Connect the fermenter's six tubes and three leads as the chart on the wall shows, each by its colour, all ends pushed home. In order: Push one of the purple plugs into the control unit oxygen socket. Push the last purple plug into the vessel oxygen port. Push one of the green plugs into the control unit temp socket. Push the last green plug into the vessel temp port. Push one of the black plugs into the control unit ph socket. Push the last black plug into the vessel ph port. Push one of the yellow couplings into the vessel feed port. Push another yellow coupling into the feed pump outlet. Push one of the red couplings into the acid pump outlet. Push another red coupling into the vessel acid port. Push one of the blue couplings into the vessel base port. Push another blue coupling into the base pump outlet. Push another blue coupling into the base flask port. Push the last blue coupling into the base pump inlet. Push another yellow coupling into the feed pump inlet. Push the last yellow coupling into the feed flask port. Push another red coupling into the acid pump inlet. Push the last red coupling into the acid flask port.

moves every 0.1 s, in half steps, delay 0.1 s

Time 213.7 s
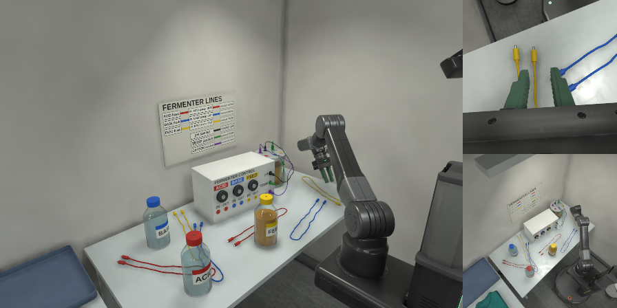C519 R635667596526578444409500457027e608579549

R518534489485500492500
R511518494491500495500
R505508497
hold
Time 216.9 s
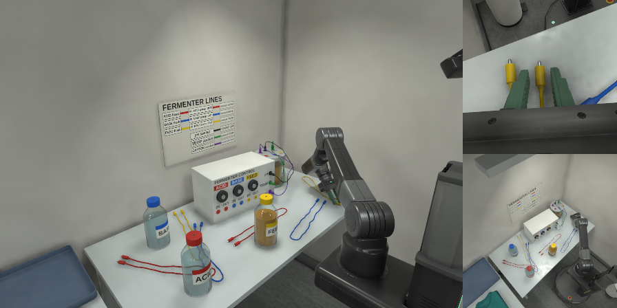C519 R643690585529570435409500459017e611589554

hold
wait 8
R500488500
R499474502
R498456506502500501500
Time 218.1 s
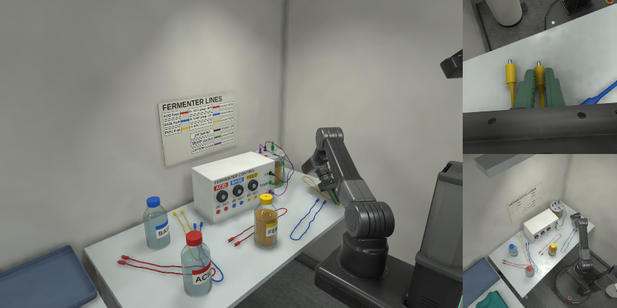C519 R643688585529570435409500459012e611588553

R495442512506500502500
R494436522513500506500
R491438532518498510500
R486444541522498514500
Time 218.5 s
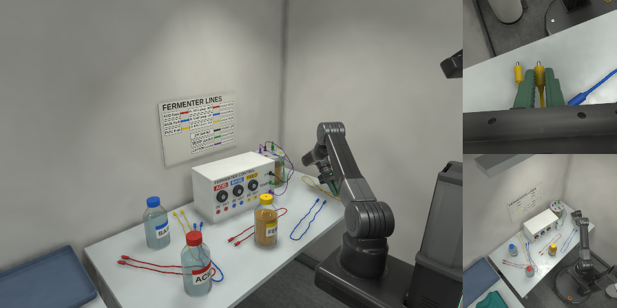C519 R641676589527576441409500459012e612578549

R480450547526498515500
R478450550529498515500
R476450551531498516500
R475450550531498516500
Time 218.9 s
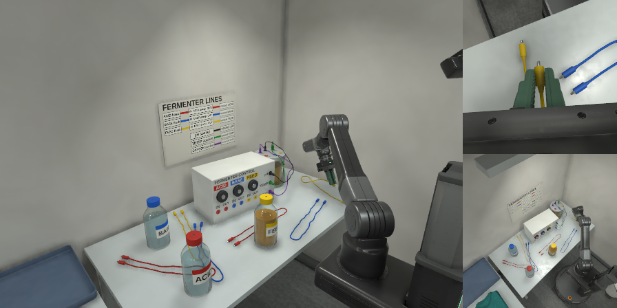C519 R637665600518589457410498457012e612570543

R473452548531498516500
R473454548531496516500
R475454550531496516500
R475454555529498518500
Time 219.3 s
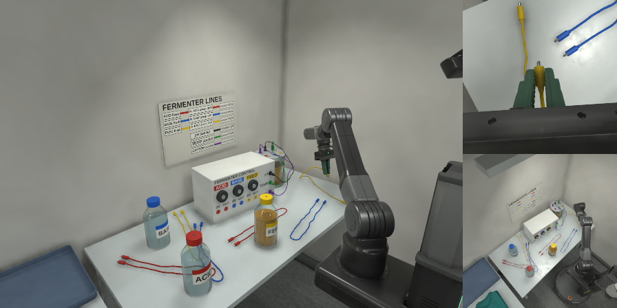C519 R631655612507598480411497454012e612562538

R473454558529498518500
R469456563531498516500
R463456566531498516500
R460458566531496516500
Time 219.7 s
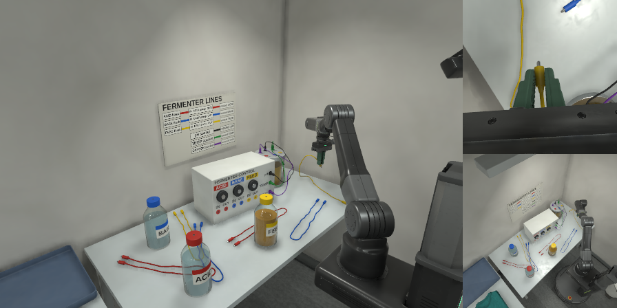C519 R625645626494600502413496452012e613560537

R457460566531496516500
R457460566531498516500
R456460565529498518500
R454458564529498518500
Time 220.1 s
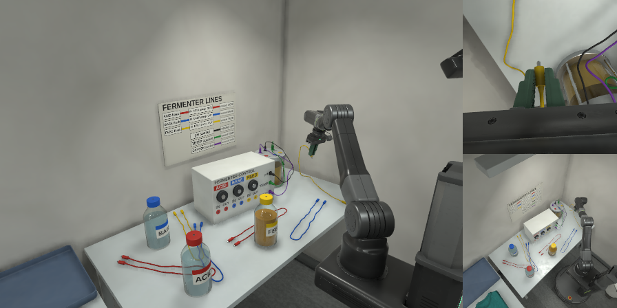C519 R615637641482595524414497449012e612561537

R452458564531498516500
R443464559529496515500
R432472552529496515500
R422478540526498515500
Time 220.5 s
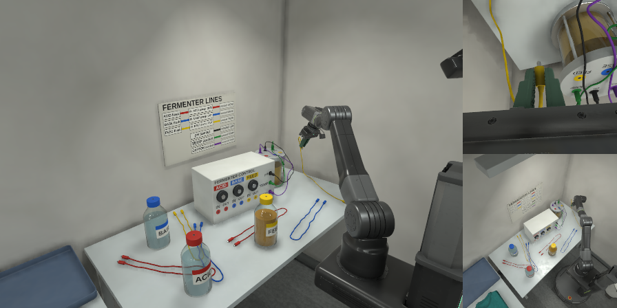C519 R603629655470585543416497446012e609563538

R418480529523498513500
R425488516518498510500
R432496504512500508500
R449500495507500504500
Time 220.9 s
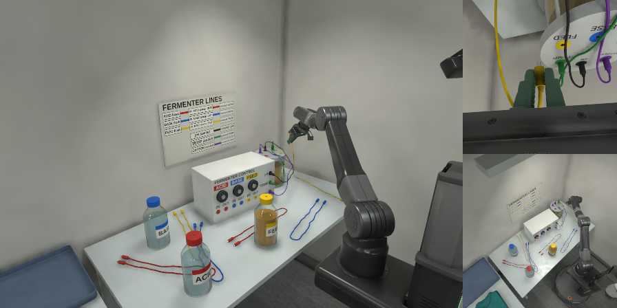C519 R586626662462575555417498445012e603562537

R462502485504500501500
R478502486
R486500488
R494500492
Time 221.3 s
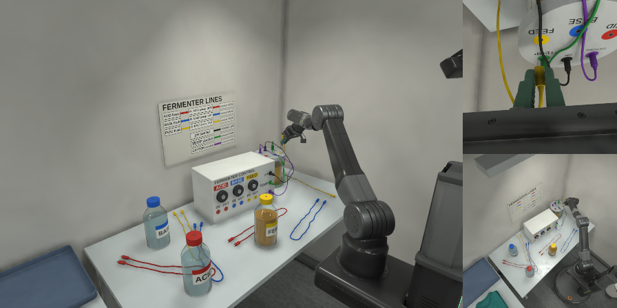C519 R579626660461573557417499445012e601560535

hold
hold
hold
hold
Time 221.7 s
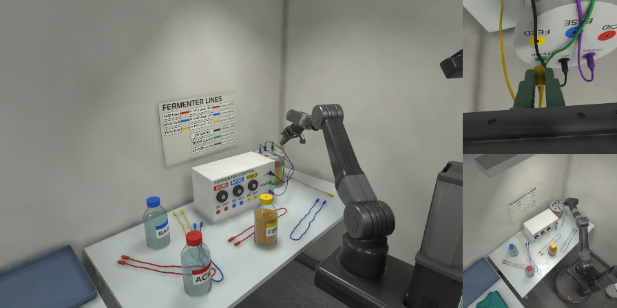C519 R578627659461573557417499445012e600560535

hold
R503498503
R508498509500498500500
R511502518
R511506523501498498500
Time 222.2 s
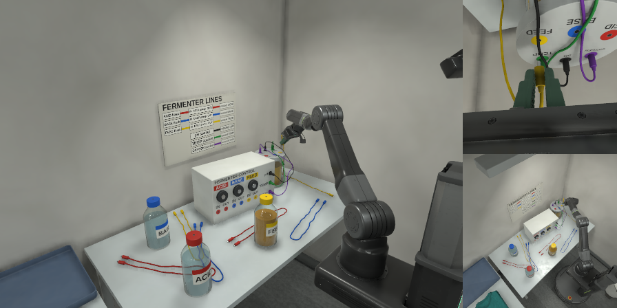C519 R579627661461573556417499444012e601563537

R510514522500498497500
R510520519
R506526511501500498500
R505526504
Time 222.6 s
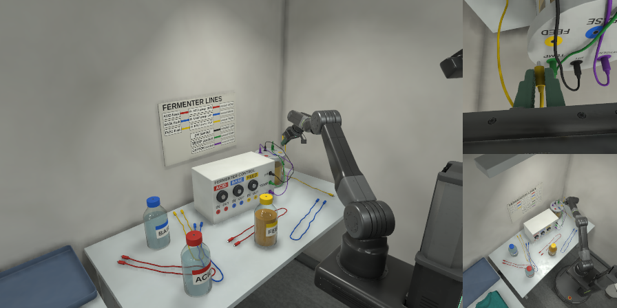C519 R582631666461574555418500443012e602569542

R501520498
R503512497
hold
hold
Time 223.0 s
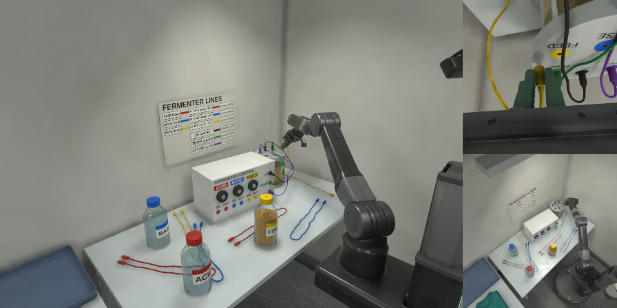C519 R582636667462573556418500443012e602570543

hold
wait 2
R497498495
R494498492
R488498487
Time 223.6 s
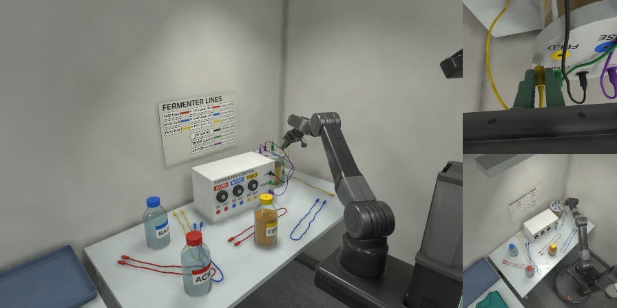C519 R582636666462573556418500443012e601569542

R483498483
R479500482
R480500483
R486498485
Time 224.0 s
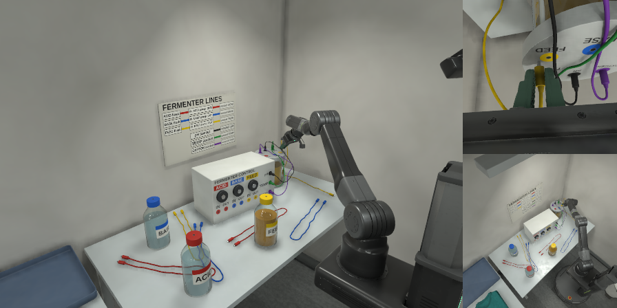C519 R578636663462573556418500443012e600566540

R494496489
hold
hold
hold
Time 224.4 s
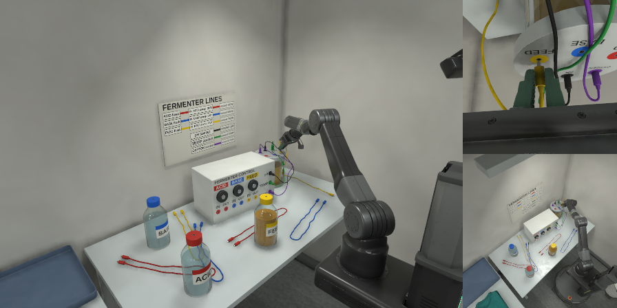C519 R577636662462573556418500443012e599565539

hold
R500498497
hold
hold
R498498499
R497498500
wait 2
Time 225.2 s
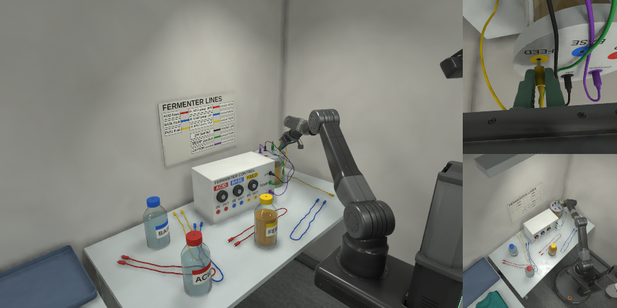C519 R576636662462574556418500443012e599566540

R498498496
hold
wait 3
R501500498
R503504497
